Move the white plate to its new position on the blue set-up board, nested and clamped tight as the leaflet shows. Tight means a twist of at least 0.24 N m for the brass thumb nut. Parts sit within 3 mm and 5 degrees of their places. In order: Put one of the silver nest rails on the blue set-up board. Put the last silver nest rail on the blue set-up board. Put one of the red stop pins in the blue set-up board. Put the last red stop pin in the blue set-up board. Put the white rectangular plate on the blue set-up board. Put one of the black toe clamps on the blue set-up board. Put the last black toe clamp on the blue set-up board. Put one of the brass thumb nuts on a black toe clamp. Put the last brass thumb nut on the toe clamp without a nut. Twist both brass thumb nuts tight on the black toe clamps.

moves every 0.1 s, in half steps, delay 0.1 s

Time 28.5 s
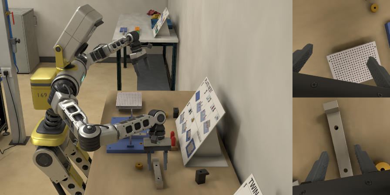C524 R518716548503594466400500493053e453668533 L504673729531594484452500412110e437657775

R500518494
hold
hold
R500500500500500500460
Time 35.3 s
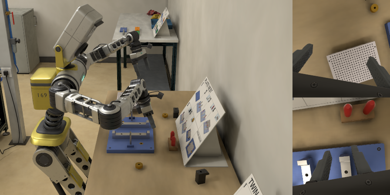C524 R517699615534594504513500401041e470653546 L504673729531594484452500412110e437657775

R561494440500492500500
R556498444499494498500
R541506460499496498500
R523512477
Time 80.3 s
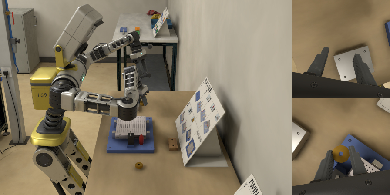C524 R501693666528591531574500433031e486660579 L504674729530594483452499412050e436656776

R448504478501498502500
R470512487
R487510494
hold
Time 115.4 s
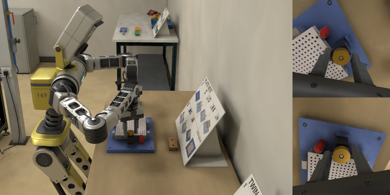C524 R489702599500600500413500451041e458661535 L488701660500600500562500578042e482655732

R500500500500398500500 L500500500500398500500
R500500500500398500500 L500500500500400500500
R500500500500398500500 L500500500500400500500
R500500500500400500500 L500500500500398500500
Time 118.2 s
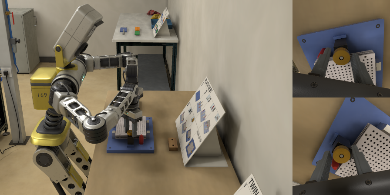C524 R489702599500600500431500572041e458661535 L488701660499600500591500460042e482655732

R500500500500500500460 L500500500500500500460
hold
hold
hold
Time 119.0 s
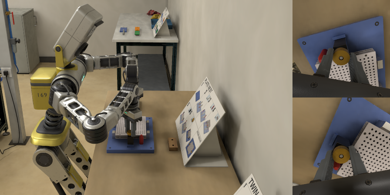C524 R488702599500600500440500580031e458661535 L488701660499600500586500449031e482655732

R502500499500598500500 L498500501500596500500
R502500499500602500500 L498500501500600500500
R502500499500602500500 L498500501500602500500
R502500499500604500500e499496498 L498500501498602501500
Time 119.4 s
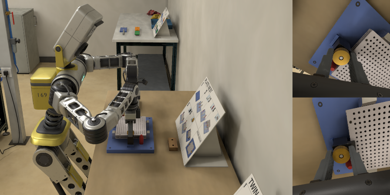C524 R488702599500600500505500600031e458661535 L488701660499600500533500406031e482655731

R501500497500604500500 L498500501498602501500
R501500497500602500500 L498500501498602501500e499496503
R501500497500602500500 L498500501498602501500
R501500497498604501500 L498500501498602501500
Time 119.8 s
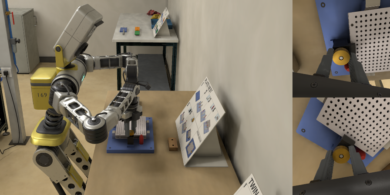C524 R488702599500600500574500568031e458661535 L488701660499600500457500410031e482655731

R501500497498604501500 L498500501498602501500
R501500497498604501500 L498500501498602501500
R501500497498604501500 L498500501498602501500
R501500497498602501500 L498500501498602501500
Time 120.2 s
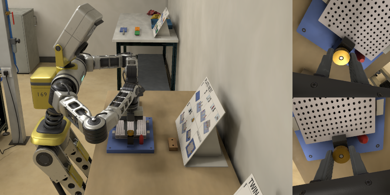C524 R488702599500600500600500496031e458661535 L488701660500600500406500466031e482655732

R501500497500602500500 L498500501500602500500
R499500498500604500500 L498500501500602500500
R499500498500604500500e499494496 L498500501500602500500
R499500498500602500500 L498500501500602500500
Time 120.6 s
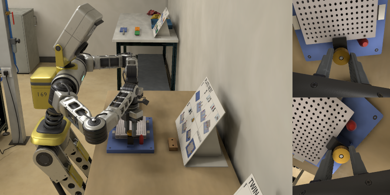C524 R489702599500600500569500427031e458662535 L488701660500600500409500542031e482655732

R499500498500602500500 L500500500500600500500
R499500498500604500500 L500500500500600500500
R499500498500604500500 L500500500500602500500
R499500498500602500500 L500500500500602500500
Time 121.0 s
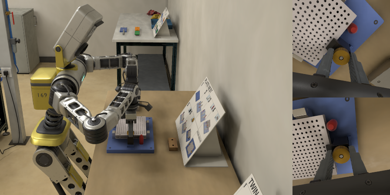C524 R489702599500600500498500400031e458661535 L488701660500600500464500593031e482656731

R499500498500602500500 L500500500500602500500
R500500500500602500500 L500500500498602501500
R500500500500602500500e499496498 L500500500498602501500
R500500500500602500500 L500500500498602501500
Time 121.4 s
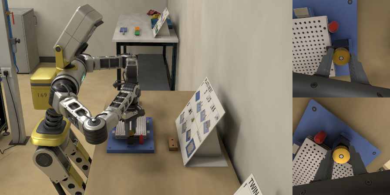C524 R489702599500600500428500430031e458662535 L488701660500600500540500592031e482656731

R500500500500590500500 L500500500498590501500
R500500500500560500500 L500500500498560501500
R500500500500532500500 L500500500498532501500
R500500500500514500500
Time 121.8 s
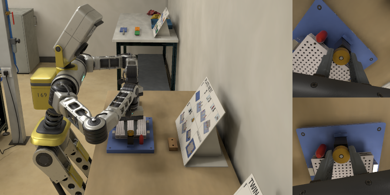C524 R488702599500600500401500487031e458661535 L488702660500600500587500550031e482656731

hold
hold
R500500500500500500515 L500500500500500500515
R500500500500500500510 L500500500500500500510
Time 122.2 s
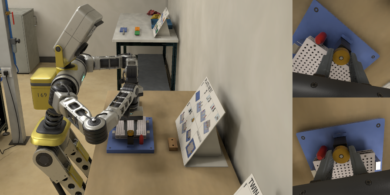C524 R488702599500600500400500493031e458662535 L488702660500600500589500545031e482656732

hold
hold
R500500500500488500500 L500500500500490500500
R500500500500464500500 L500500500500464500500
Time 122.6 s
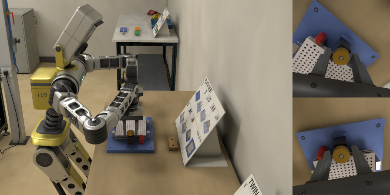C524 R488702599500600500400500493041e458662535 L488702660500600500589500545041e482656731

R500500500500438500500 L500500500500438500500
R500500500500416500500 L500500500500416500500e499494504
R500500500500404500500 L500500500500404500500
R500500500500398500500 L498500501501400502500
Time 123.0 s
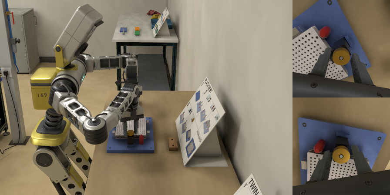C524 R489702599500600500413500451041e458662535 L488702660500600500562500579041e482656732

R500500500500398500500e500492500 L498500501501398502500
R500500500500400500500 L500500500500398500500
R500500500500400500500 L500500500500398500500
R500500500500398500500 L500500500500400500500
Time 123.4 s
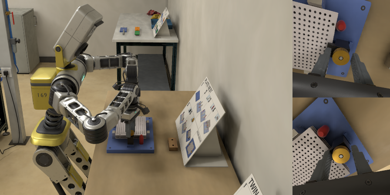C524 R489702599500600500472500404041e458661535 L488701660499600500489500599041e482655732

R500500500500398500500 L500500500500400500500
R500500500500398500500 L500500500500398500500
R500500500500398500500 L500500500500398500500
R500500500500400500500 L500500500500400500500
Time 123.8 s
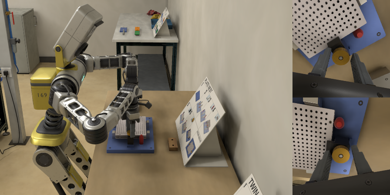C524 R488702599500600500547500412041e458661535 L488702660500600500423500564041e482656732

R500500500500400500500 L500500500501400502500
R500500500500398500500 L500500500501398502500
R500500500500398500500e500492500 L500500500502398499500
R500500500501400502500 L500500500502400499500
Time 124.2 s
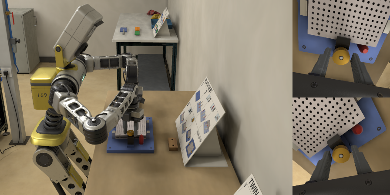C524 R489702599500600500595500470041e458662535 L488702660499600499400499492041e482656732

R500500500500400500500 L500500500500400500500
R500500500500398500500 L500500500500398500500e500494500
R500500500500398500500 L500500500500398500500
R502500499500400500500 L500500500500398500500
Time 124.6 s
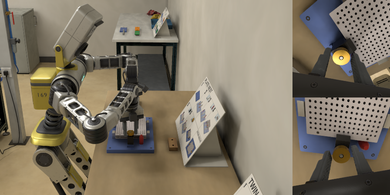C524 R488702599500600500589500545041e458661535 L488702660499600500435499424041e482655732

R500500500500400500500 L500500500500400500500
R500500500500398500500 L500500500501400502500
R500500500500398500500 L500500500501398502500
R500500500500400500500e500494500 L499500498502398499500
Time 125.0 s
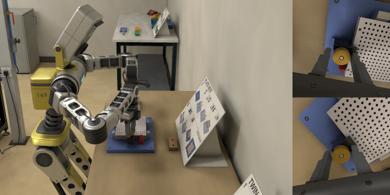C524 R488702599500600500532500595041e458661535 L488702660499600499506499400041e482655732

R500500500500412500500 L499500498502412499500
R500500500500440500500 L500500500500440500500
R500500500500468500500 L501500502500468500500
R500500500500488500500 L500500500500488500500
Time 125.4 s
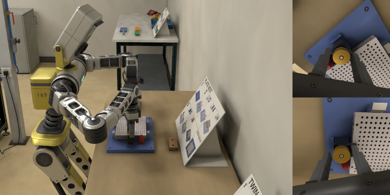C524 R489702599500600500470500595041e458661535 L488702660500600500564500423041e482655732

hold
hold
R500500500498500501460 L500500500500500500460
hold
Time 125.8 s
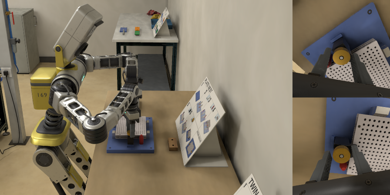C524 R489702599500600500465500594041e458661535 L488702660500600500568500427041e482655732

hold
hold
R502500499500512500500 L500500500500512500500
R502500499500536500500 L500500500500536500500
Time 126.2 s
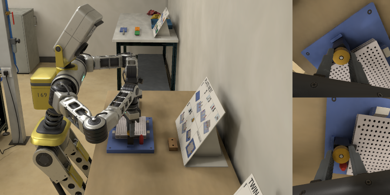C524 R488702599500600500464500593030e458661535 L488702660500600500569500427031e482655732

R502500499500562500500 L500500500500562500500
R502500499500584500500 L500500500500584500500
R502500499500596500500 L500500500500596500500
R502500499500602500500 L500500500500600500500
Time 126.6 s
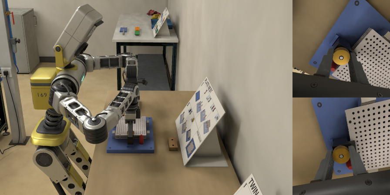C524 R488702599499600500507500600030e458661535 L488702660500600500531500405031e482655732

R502500499499602498500 L500500500500600500500
R501500497499602498500e500492500 L500500500500600500500
R501500497500602500500 L500500500498600501500
R501500497500600500500 L500500500498600501500
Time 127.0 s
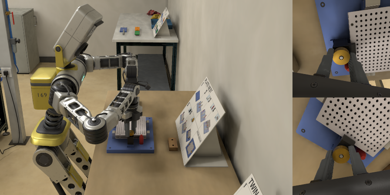C524 R488702599500600500574500567030e458661535 L488702660500600500457500410031e482656732

R501500497500600500500 L500500500498600501500e499496503
R501500497500602500500 L499500498498600501500
R501500497498602501500 L499500498498600501500
R501500497498600501500 L499500498498600501500
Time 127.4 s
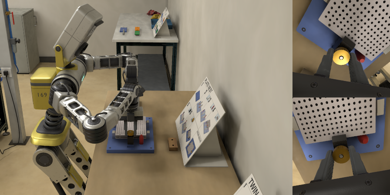C524 R488702599500600500600500497030e458661535 L488702660500600500406500465031e482655732

R501500497498600501500 L499500498498600501500
R499500498500600500500 L499500498498602501500
R499500498500602500500 L499500498498602501500
R499500498498602501500 L497500499498600501500
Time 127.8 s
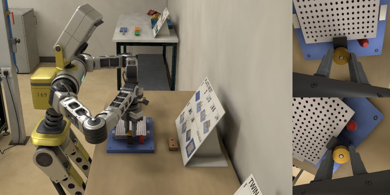C524 R489702599500600500570500429030e458661535 L488702660500600500408500540031e482655732

R499500498498600501500 L497500499498600501500
R499500498498600501500 L497500499498600501500
R499500498498592501500e503492501 L497500499498592501500
R499500498498574501500 L497500499498574501500
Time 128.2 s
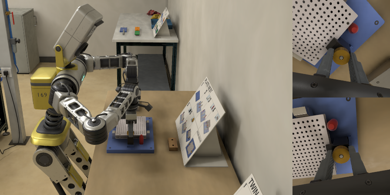C524 R489702599500600500500500400030e458662535 L488702660500600500461500592031e482656732

R499500498498560501500 L497500499498560501500
R499500498498554501500 L497500499498556501500
R499500498498554501500 L497500499498556501500
R500500500500556500500 L498500501500556500500
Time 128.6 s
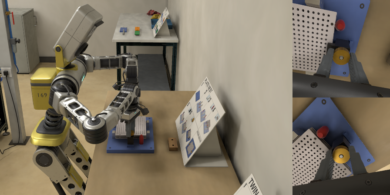C524 R488702599500600500454500411030e458661535 L488702660500600500509500600031e482656732

R502500499500556500500 L500500500500556500500
R501500497500556500500 L500500500500554500500
R500500500500554500500 L500500500500554500500
R500500500500552500500 L500500500500552500500
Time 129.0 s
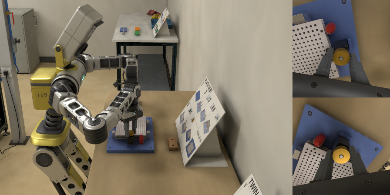C524 R489702599500600500422500437031e458661535 L488702660499600500548500588031e482656732

R500500500500552500500 L500500500500554500500
R498500501500556500500 L499500498498556501500
R500500500500552500500 L499500498498550501500
R500500500500540500500 L499500498500540500500
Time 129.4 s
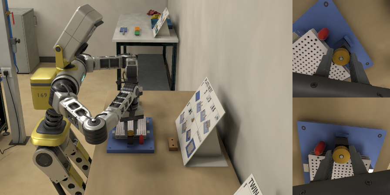C524 R489702599500600500404500472032e458662535 L488702660499600500578500562032e482656732

R500500500500526500500 L499500498500526500500
R500500500500512500500 L499500498500512500500
hold
hold
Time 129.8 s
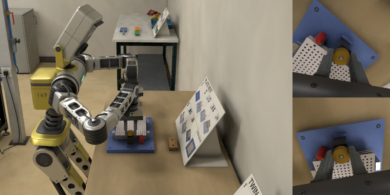C524 R489702599500600500400500492031e458662535 L488702660500600500589500546031e482656731

R500500500500502500525 L500500500498504501525
hold
L500500500500502500500
hold
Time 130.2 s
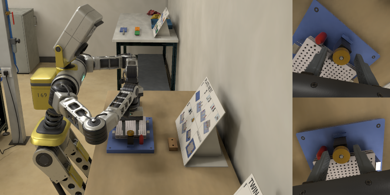C524 R489702599500600500400500493055e458662535 L488702660499600499589501545056e482656732

R500494500500500500515 L500494500500500500515
R500478500 L500480500
R501458497499496498500 L499460504499496498500
R500438489499490496500e497456492 L501438508499490496500
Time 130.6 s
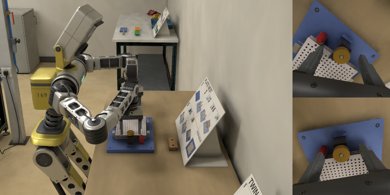C524 R489700599500600500400500493070e458661535 L488700660499600500590501544071e482655731

R499428475495480493500e484432485 L500428517497478492500e499480504
R499434456493464488500e465446474 L499434528493462488500e484458531
R500446441490450484500e450472467 L501448538490450484500e473448550
R498458435488446483500 L500456540488446483500e470466551
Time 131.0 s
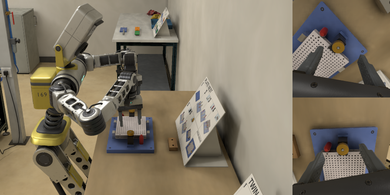C524 R489686593506600497403506476070e455650532 L488686664506600497580497559071e480648735

R500464436486446484500 L500462540486446484500e470484547
R500468436484446485500 L502466540484448485500e468490548
R501468438482450485500 L501468538484450485500e468490546
R500472447483456487500 L499474532483456489500e469492539
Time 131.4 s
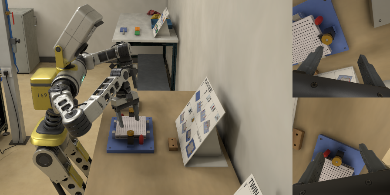C524 R489677579521598493422512438070e441649525 L488677673521597492549497587071e473643747

R501478457483464489500 L501480525486466490500
R502486470489476493500 L500486519489476493500
R500492481492486496500 L500490513494486496500
L502496506497494499500
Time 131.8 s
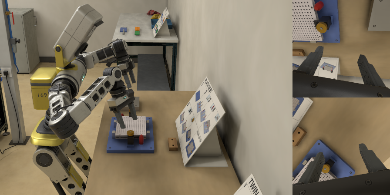C524 R489672569531594489443510419070e432648522 L488672679531594488524504597071e467642754

hold
R500500500500500500500
hold
hold
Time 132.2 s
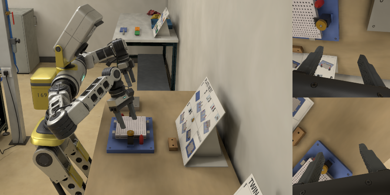C524 R489672568532594488445509417070e431649522 L488671680532594488521505598071e467642755

hold
hold
hold
hold
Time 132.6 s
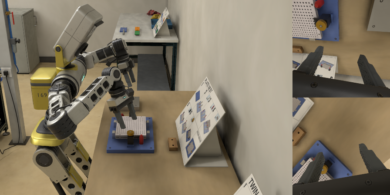C524 R488672568532594488445509417070e431649522 L488671680532594488521505598071e467642755

hold
hold
hold
hold
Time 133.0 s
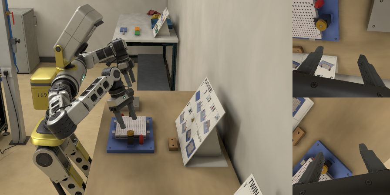C524 R488672568532594488445509417070e431649522 L488671680532594488521505598071e467642755

done
